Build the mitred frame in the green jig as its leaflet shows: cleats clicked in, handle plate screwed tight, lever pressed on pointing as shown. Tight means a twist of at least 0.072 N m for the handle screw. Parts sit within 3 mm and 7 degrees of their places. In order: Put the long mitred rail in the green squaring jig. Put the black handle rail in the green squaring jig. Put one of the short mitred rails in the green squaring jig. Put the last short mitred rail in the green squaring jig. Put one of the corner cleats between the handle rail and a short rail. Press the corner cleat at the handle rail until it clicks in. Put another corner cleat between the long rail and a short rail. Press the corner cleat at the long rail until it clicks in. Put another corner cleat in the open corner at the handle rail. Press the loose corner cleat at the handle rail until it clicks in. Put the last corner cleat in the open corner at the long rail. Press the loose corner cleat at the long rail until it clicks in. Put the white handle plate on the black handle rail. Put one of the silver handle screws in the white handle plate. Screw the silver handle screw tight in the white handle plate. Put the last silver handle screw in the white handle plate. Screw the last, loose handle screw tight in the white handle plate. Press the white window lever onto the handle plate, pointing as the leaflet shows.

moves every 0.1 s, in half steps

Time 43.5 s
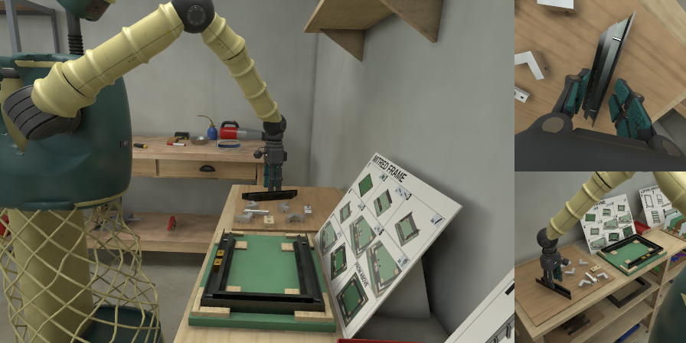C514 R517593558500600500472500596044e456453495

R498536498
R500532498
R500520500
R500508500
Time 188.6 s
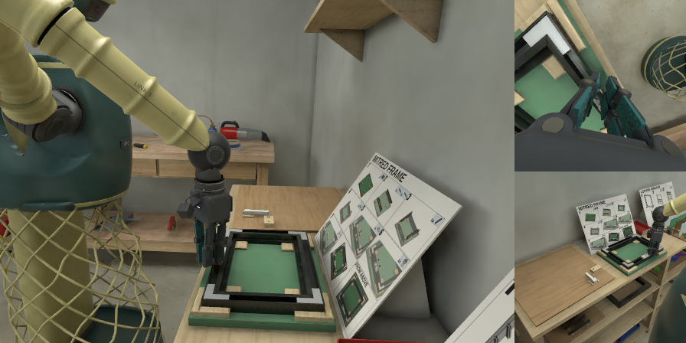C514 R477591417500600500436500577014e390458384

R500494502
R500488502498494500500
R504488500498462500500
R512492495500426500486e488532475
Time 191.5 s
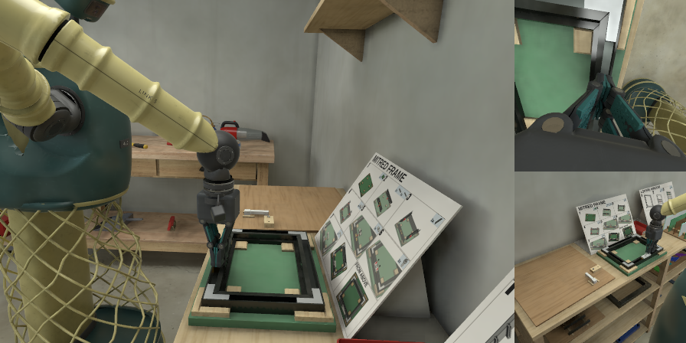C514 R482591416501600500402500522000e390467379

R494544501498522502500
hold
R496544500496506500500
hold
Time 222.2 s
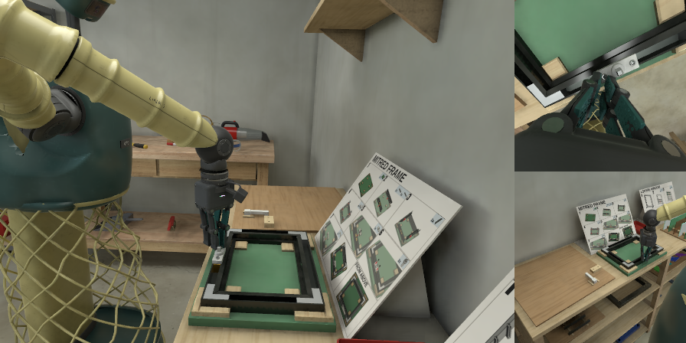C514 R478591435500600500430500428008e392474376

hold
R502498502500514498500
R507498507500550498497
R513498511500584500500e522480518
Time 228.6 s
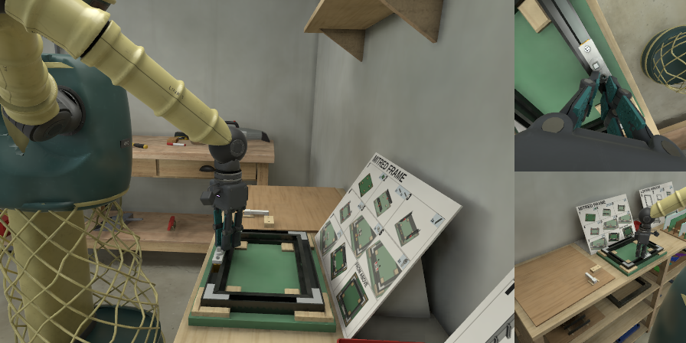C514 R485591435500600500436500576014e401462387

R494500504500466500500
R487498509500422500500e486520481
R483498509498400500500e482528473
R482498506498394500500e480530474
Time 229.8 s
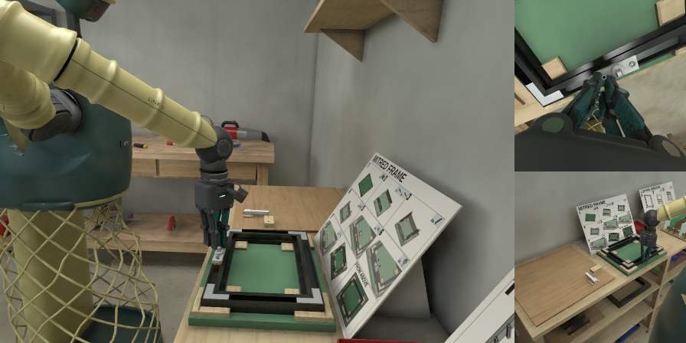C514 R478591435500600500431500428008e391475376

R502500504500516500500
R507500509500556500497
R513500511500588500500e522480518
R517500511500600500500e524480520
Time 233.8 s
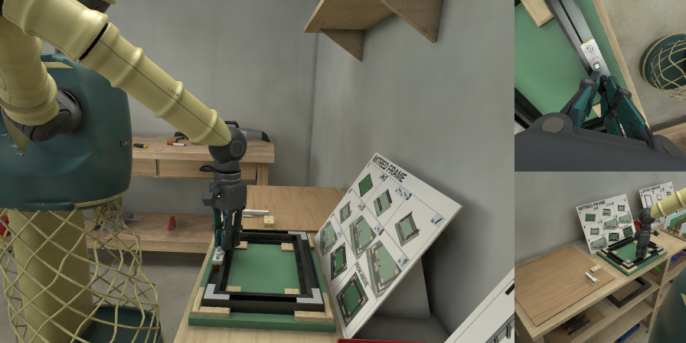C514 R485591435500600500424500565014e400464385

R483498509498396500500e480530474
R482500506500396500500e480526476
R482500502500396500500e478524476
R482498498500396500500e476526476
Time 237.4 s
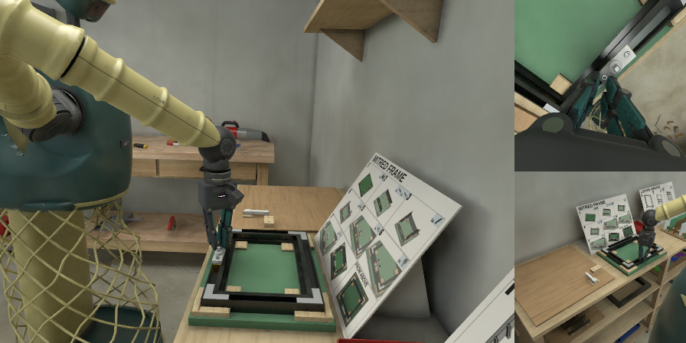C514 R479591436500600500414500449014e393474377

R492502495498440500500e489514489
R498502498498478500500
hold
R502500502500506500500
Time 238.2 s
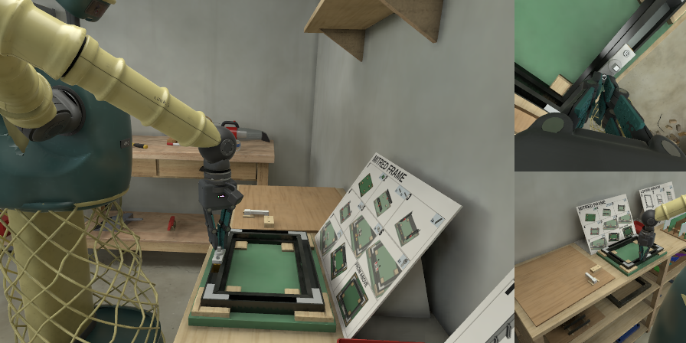C514 R480591436500600499405500469007e394472378

R518500502500604500500e522476522
R518500500500604498500e520476522
R518500494500604498500e516476521
R515500491500606498500e516472523
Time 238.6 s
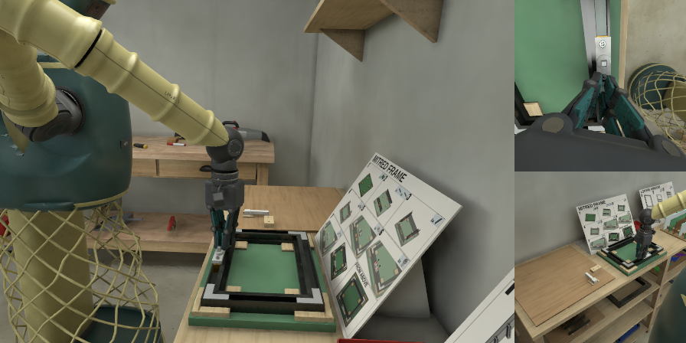C514 R484591436500600500412500547007e399467383

R511500491500584498514e512478519
R504500496500540498506e505490510
R500500500
hold
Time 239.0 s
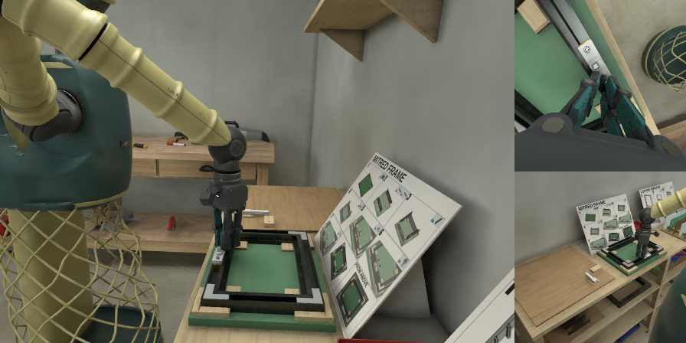C514 R485591435501600500436500577014e400464386

R496500504498474500500
R491498509498430500500e491520483
R485498509500400500500e482530473
R482500506500394500500e480528476
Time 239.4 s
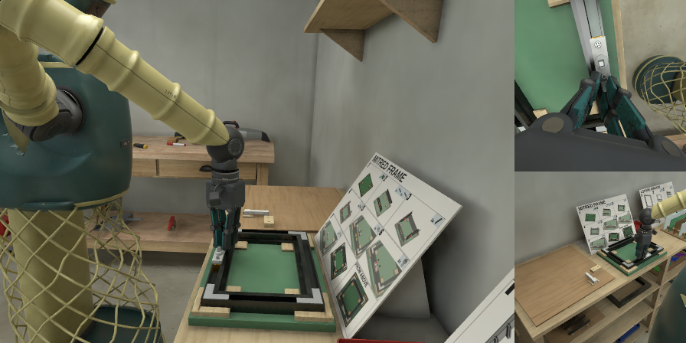C514 R483591436500600499409501541014e398467383

R482500504500396500500e480526478
R484498501500398502500e480526478
R484498497500398500500e480526480
R483502493500400500500e478524480
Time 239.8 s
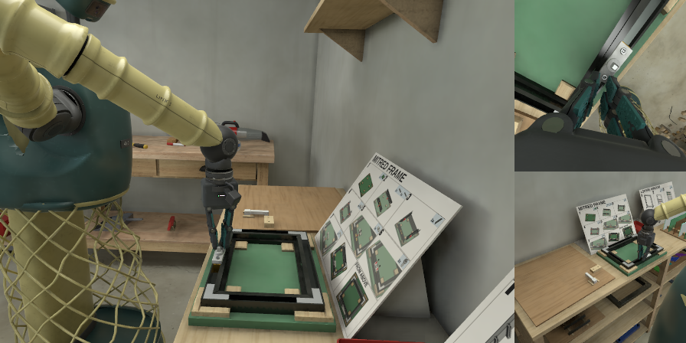C514 R480591436500600500407500464014e394473378

R485504493498408500486e482526481
R492502497500446500500e489514489
Re498502498
hold
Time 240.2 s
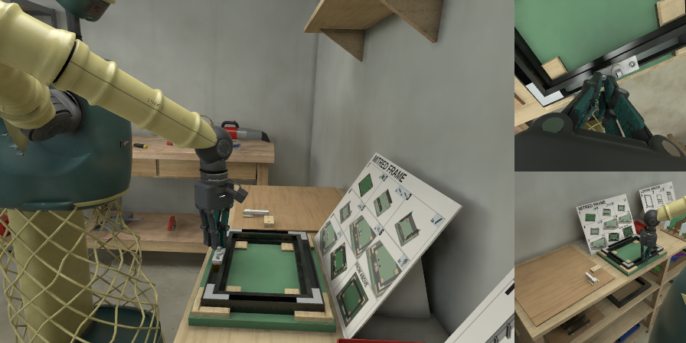C514 R478591435501600500431500428007e391475375

R502500502500510500500
R507500507500546500500e513492509
R511500511500582500500e522482518
R515500509500600500500e524478522
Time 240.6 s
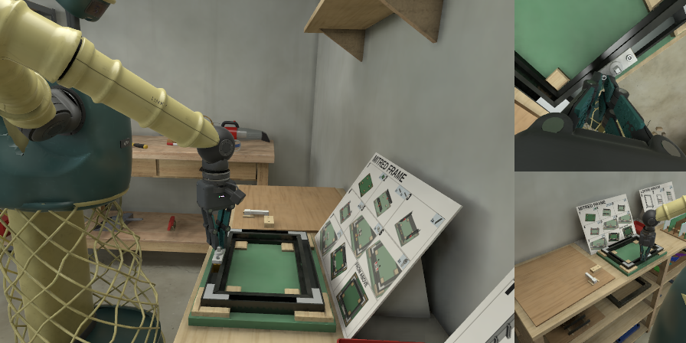C514 R479591436500600500411500455007e393473377

R517500507500604500500e524478522
R518500502500604498500e522476522
R518500498500602498500e520476522
R518500494500604498500e518476523
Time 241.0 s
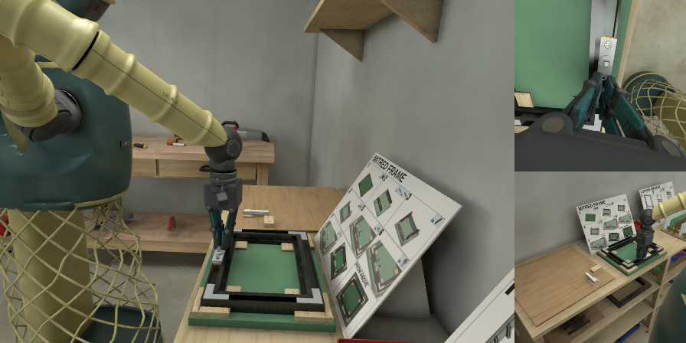C514 R483591436500600500405500532007e398468382

R515500493500606498500e514474521
R509500493500576498500
R504500498500532500500
hold
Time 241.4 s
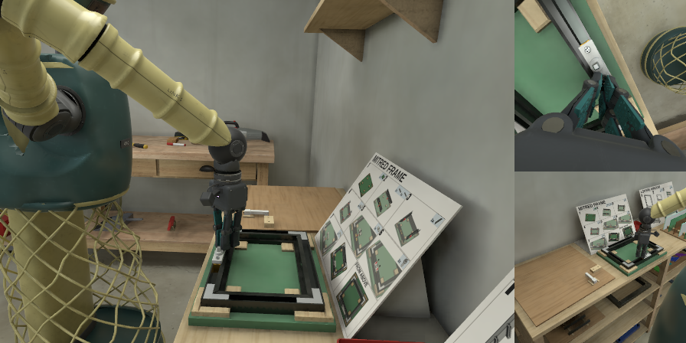C514 R485591435500600500436500576007e400464385

hold
hold
R500500502500500498514
R500500502500500498506
hold
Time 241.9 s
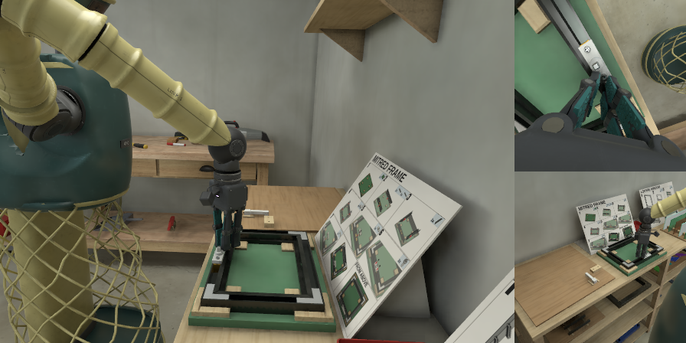C514 R485591435501600500436501577020e400464385

hold
hold
hold
R498500502500482500500
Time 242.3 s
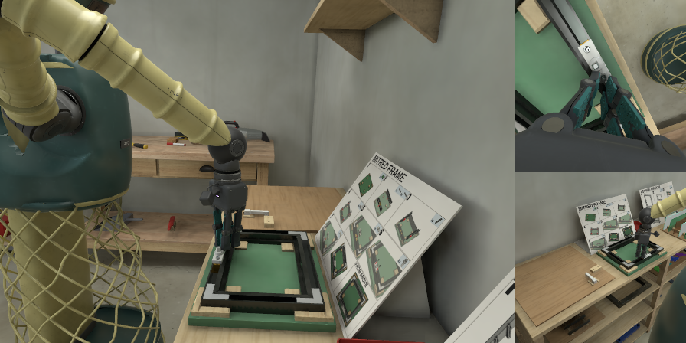C514 R485591435500600500434500575014e400464385

R491500507500440500500e491516487
R485498509498406500500e484526477
R483498508498396500500e482528475
R482498506500396500500e480526478
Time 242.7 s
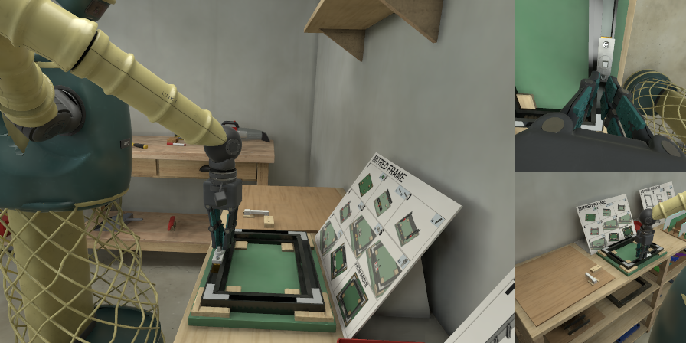C514 R482591436500600499401501516014e397469381

R482500502500396500500e478524478
R484500497500396500500e478526478
R485502493500400502500e480526480
R485504493500406502486e480524482
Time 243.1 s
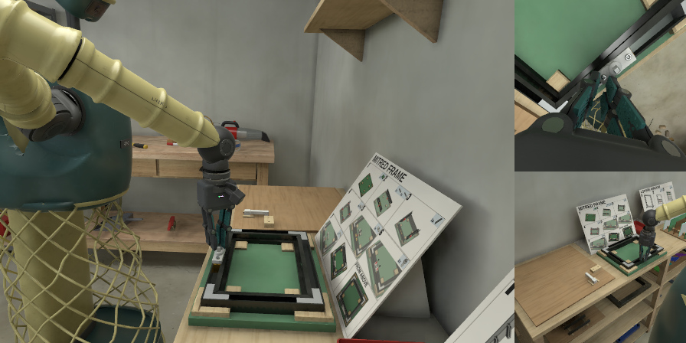C514 R478591435500600500418500442013e393474377

R492502495500438500500e485514487
R496502498500478500500e496504496
hold
R500502502500504500500
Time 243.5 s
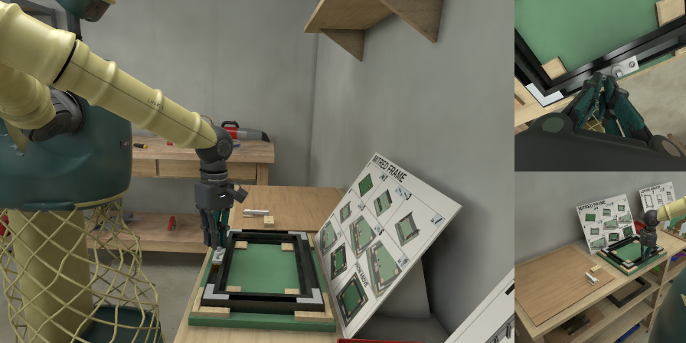C514 R478591435501600500431500428007e391476375

R504502506500538500500
R509502511500578500500e521484516
R515502511500600500500e524482518
R517502509500604500500e524480520
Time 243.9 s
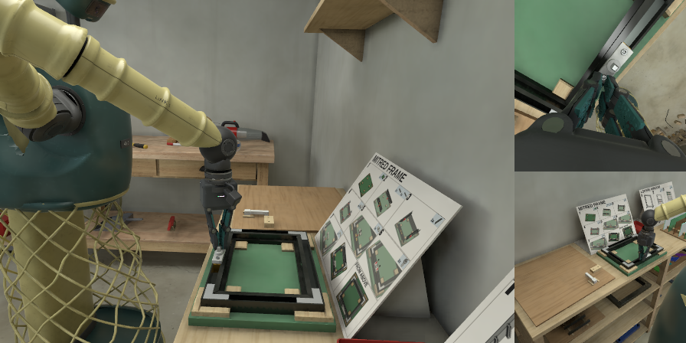C514 R480591436500600499402500478007e394472378

R518502504502604500500e524478522
R518500500502606498500e520476522
R518500496500608498500e518476521
R515500493500608498500e514476521
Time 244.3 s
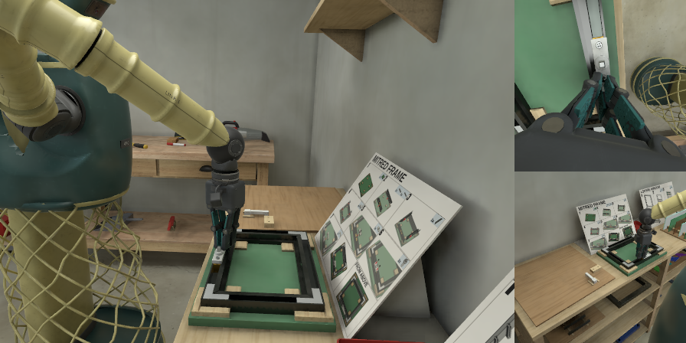C514 R484591436500600500412500547007e399467383

R511500493500584498515e510478517
R504500496500540498506
hold
R500502500
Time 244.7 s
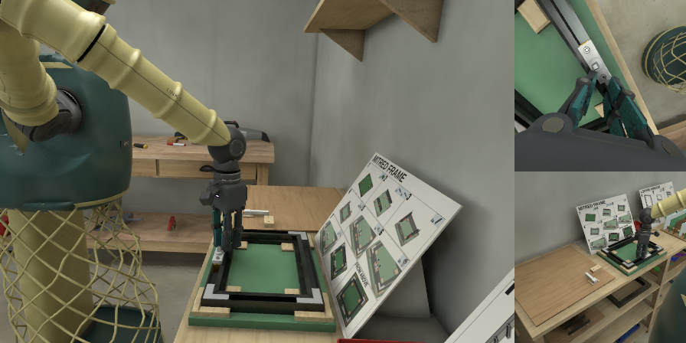C514 R485591435501600500435501576022e400465385

R500502500500500500500
hold
hold
R500502502
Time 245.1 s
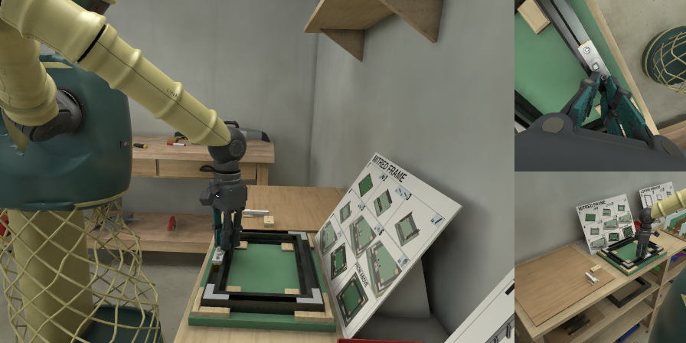C514 R485591435500600500436500577014e400465385

R498500504500474500500
R491500509500430500500e491516487
R485498509500402500500e484526477
R482498506498394500500e482528475
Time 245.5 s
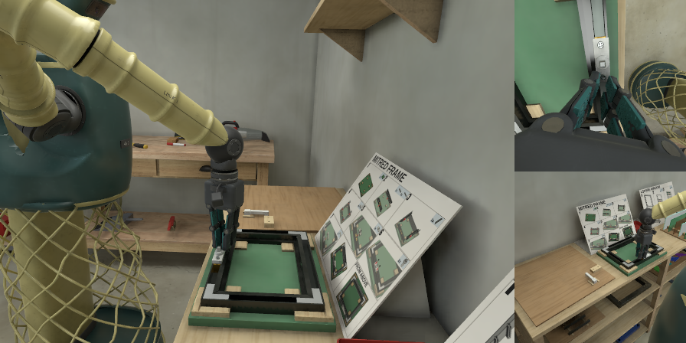C514 R483591436500600500409500541014e398468382

R482500504500396500500e480526478
R482502502500396500500e478526478
R484500497500396500500e478524478
R483502493500400500500e478524480
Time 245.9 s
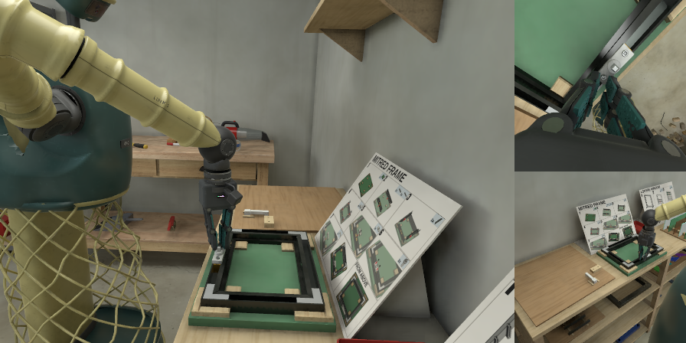C514 R479591436500600500411500454014e393473377

R485502493500410500486e478522482
R494502495500448500500e487514489
R500502498500482500500
hold
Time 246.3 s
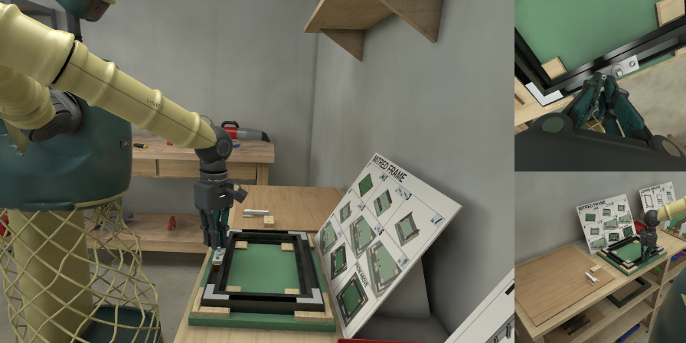C514 R478591435501600500431500427007e390476375

R500502502500512500500
R507502507500548500500
R511502511500582502500e524482518
R517502511500600502500e523484516
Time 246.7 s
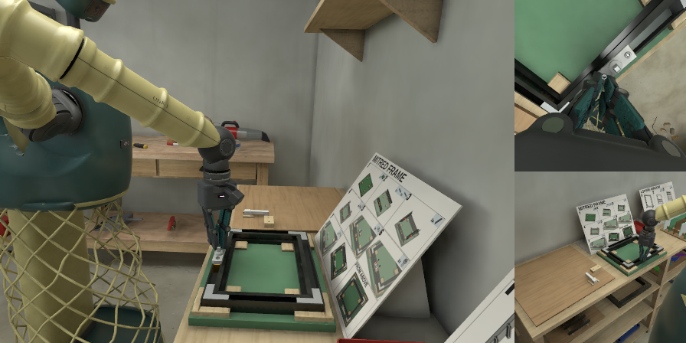C514 R479591436500600499411500454007e393474377

R519500506500604500500
R518500502500606498500
R518500498500606498500e518476521
R516500495500608498500e513482517
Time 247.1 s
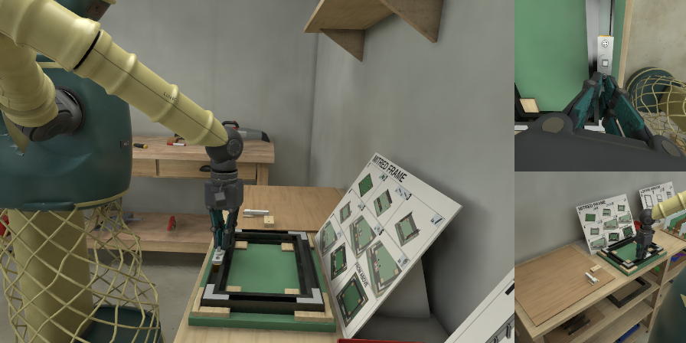C514 R484591436500600499409500541008e398468382

R513500491500608498500e514478519
R509502491500576500500e509482513
R504502498500532500500e505492508
hold
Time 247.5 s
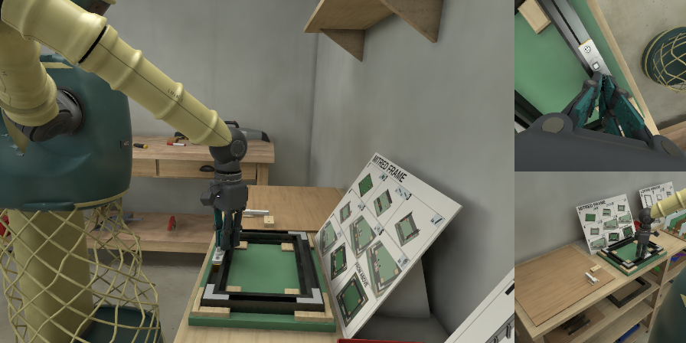C514 R485591434500600499436501577008e400465385

hold
R498500502500500500514
R498502502500498500506
hold
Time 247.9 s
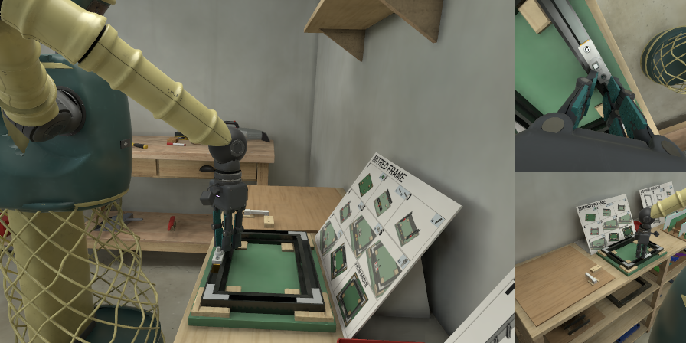C514 R485591435500600499435501576019e400465385

hold
R500502500
R500496500
R500490500
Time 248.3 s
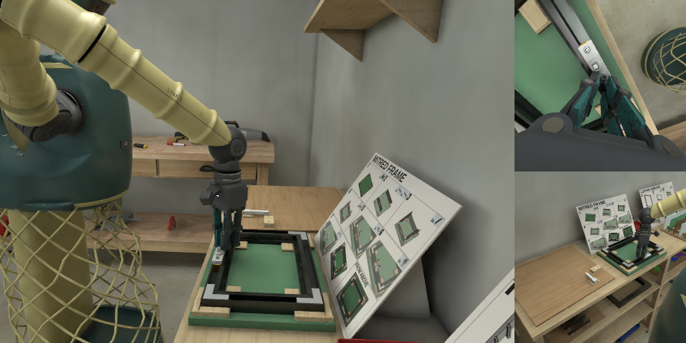C514 R485591434500600499435500576014e400465385

R496486504500474500500
R493488509500436500486
R493494507500412500500e486524479
R494498501500400500500e484532473
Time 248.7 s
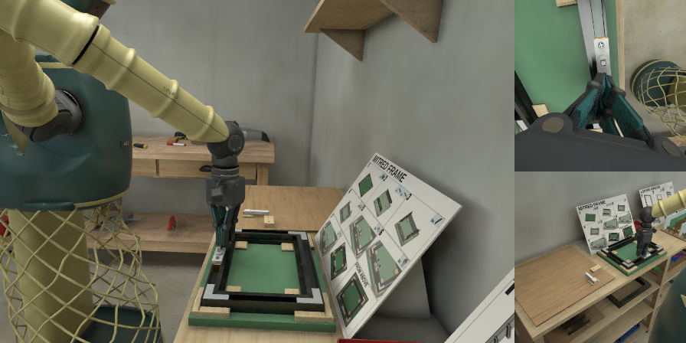C514 R484589436500600499410500544000e397467382

R492502499500396500500
R488500501500398500500e484524481
R488500505500428500500e489518487
R494500504500470500500e496510494
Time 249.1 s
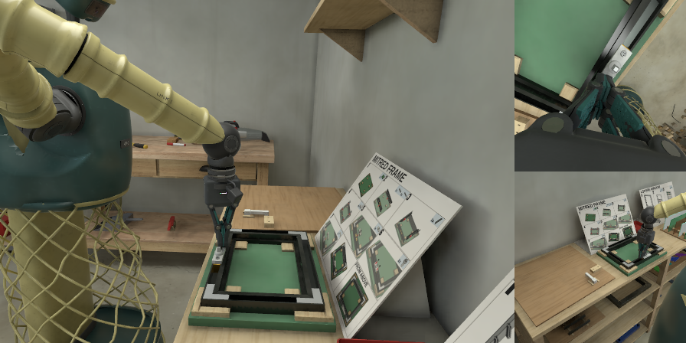C514 R482589436500600500403500476000e394472378

R500502502
R502508500
R500512500
R500514500
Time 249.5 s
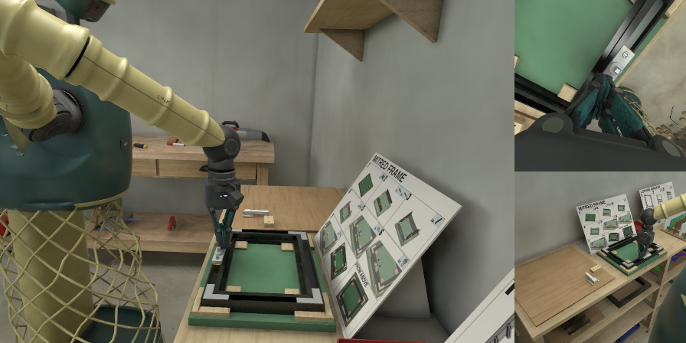C514 R482591435501600500404500474000e395473378

R500514500
R500520500
R500522500
hold
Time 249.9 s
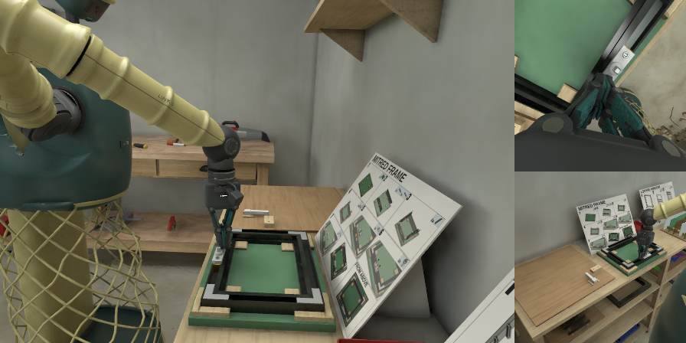C514 R482591436501600498404500474000e396472379

hold
R500534500
R500544500504504502500
R502546500506518501500e512524495
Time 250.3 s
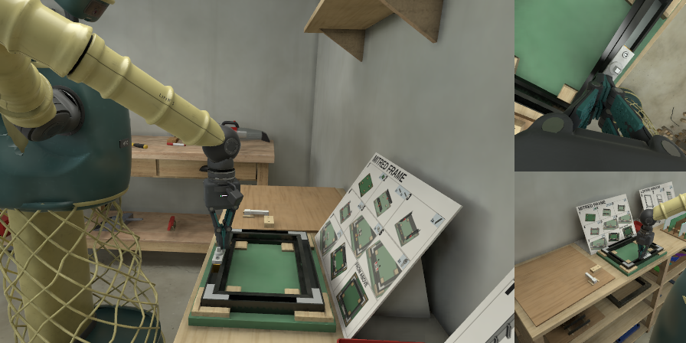C514 R482591436501600497403500476000e397472379

R506546497506534501500e512522495
R506546497506544501500e514518499
R508546497508550499500
R506546496508548499500
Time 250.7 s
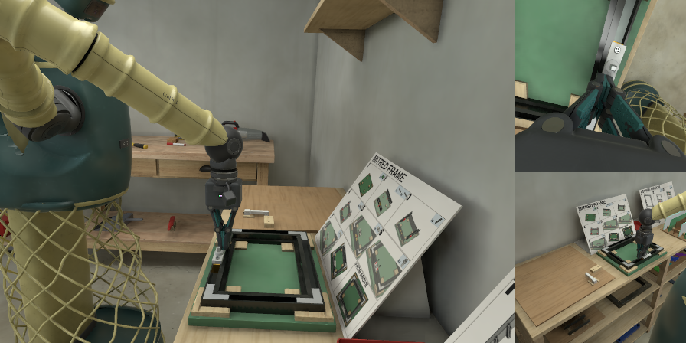C514 R483591435501600497400501509000e398471381

R506546496508542499500
R504546496508532499500
R502546498508520499500e505524490
R500546498506512499500e505526488
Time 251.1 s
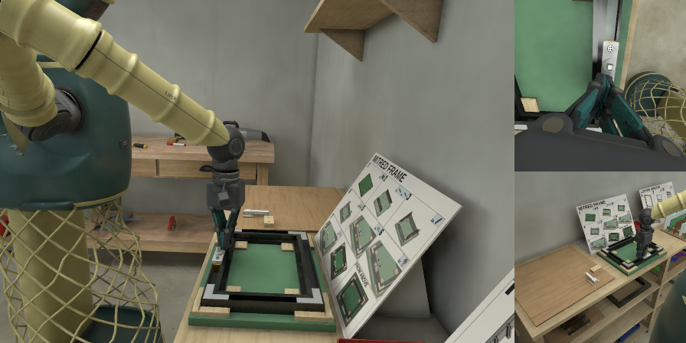C514 R484591435500600497404501528000e399469382

hold
hold
hold
R500532498508506499500
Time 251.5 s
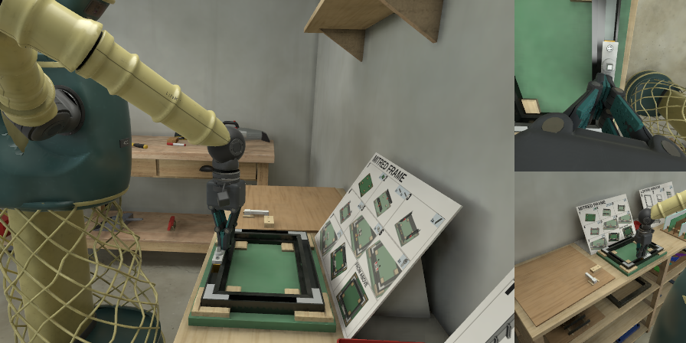C514 R484591435500600497404501529000e400469382

R500518498508508499500
R498506498506508497500
R498496498504506498500
R498484498
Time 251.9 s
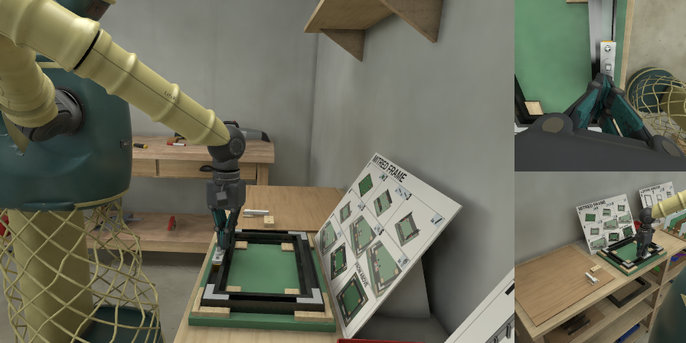C514 R484590434500600499406500533000e398469381

R500472498
R499460492e473496490
R498456478e462500483
R495470444500494496500e447510472
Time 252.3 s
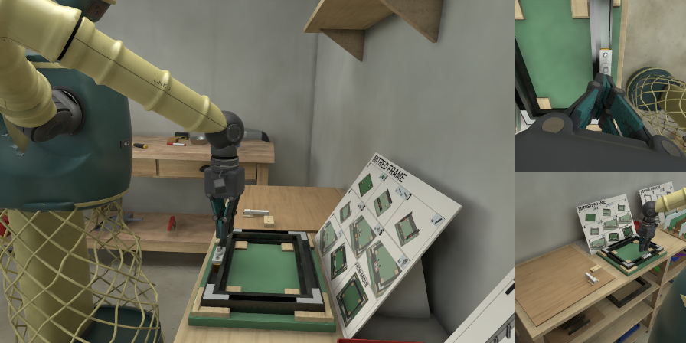C514 R484582430501600500405501533000e392468379

R495490414497486490500e432528460
R495502394494474482500e413550449
R494506388494466478500e399566444
R494510404496470480500e412564455
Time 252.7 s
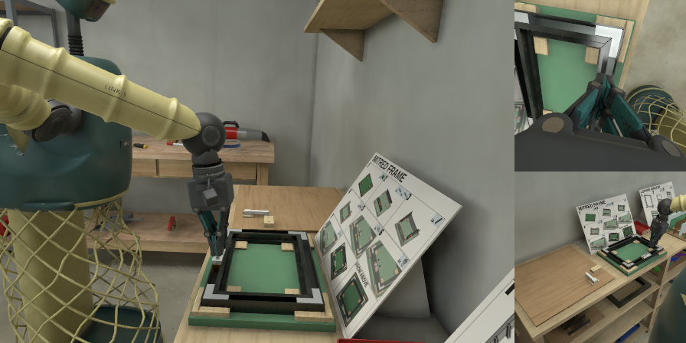C514 R482582407514599499402514513000e373478369

R498514426497478486500e435558467
R501520446497486490500
R501524462498492494500
R500528472498496496500
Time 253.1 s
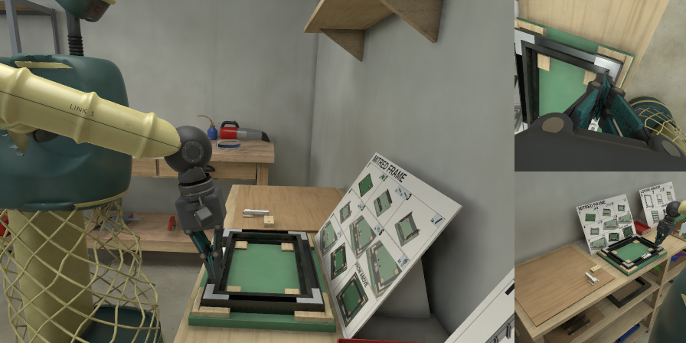C514 R482586397521598500402521504000e362489363

R498528478
R499522486
R499516494
R500512500
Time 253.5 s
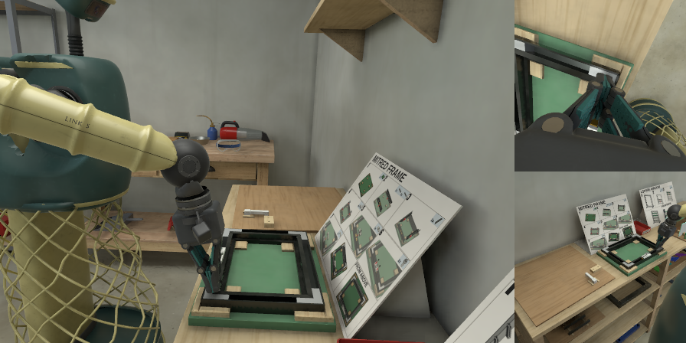C514 R482591393521598499402521503000e362491363

R500510502
R500510502
R500510502
hold
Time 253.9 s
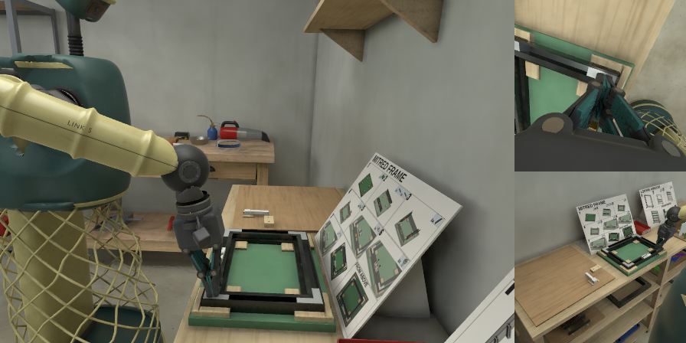C514 R482593393521598499402521503000e363491363

hold
hold
R500488502
R501474506e492500499
R500462526500498500500e498490502
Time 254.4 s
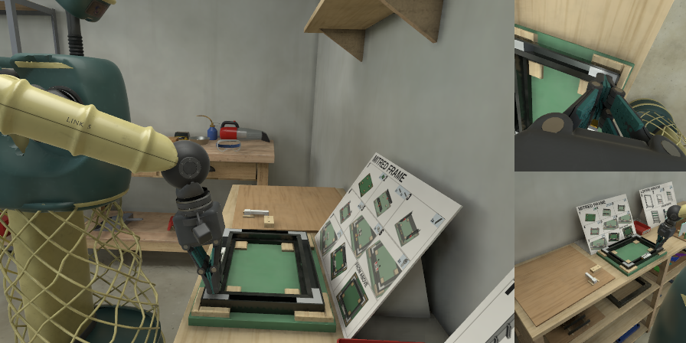C514 R482592393521598499402521503000e362491363

R502458548500494502500e513474509
R506466570499474508500e536460517
R505478588497452514500e558454525
R506488594495438516500e575454532
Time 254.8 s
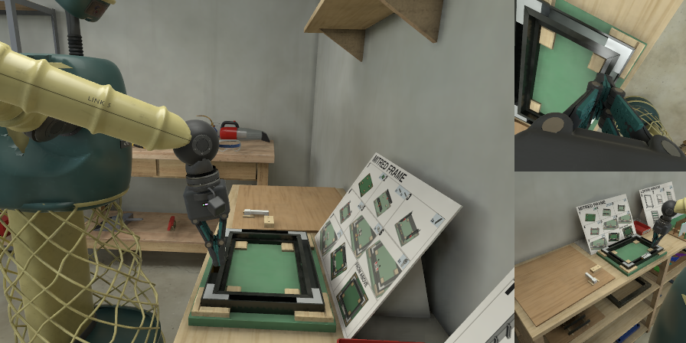C514 R483584408516599502403516483000e370483366

R505496588494432519500e581458535
R503500586494428519500e584462539
R503500586491428517500e584464543
R505498584487428515500e586464549
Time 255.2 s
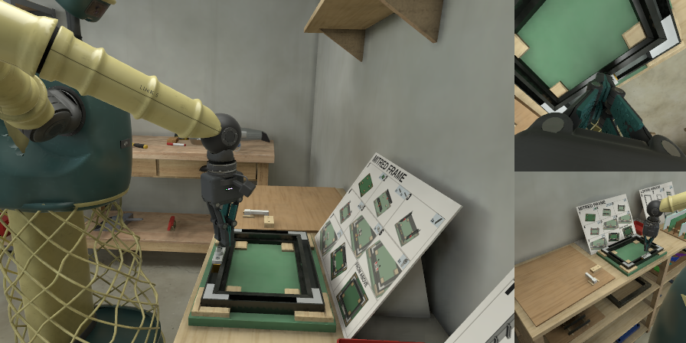C514 R484583424503600501420503441000e388474375

R505498584485428513500e585464555
R505500584485430509500e581466557
R505502580485434507500e575470558
R506502570486442505500e563474553
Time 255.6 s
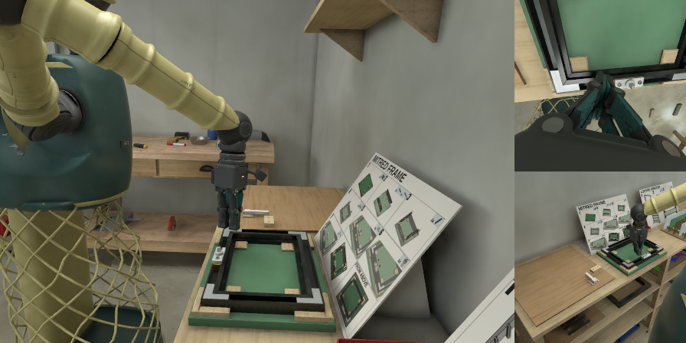C514 R486583445496599487468486406000e406466388

R503508560488454503500e552482546
R504512550492468501500e543490538
R502520542496478500500e539498533
R503526532498488500500e534504523
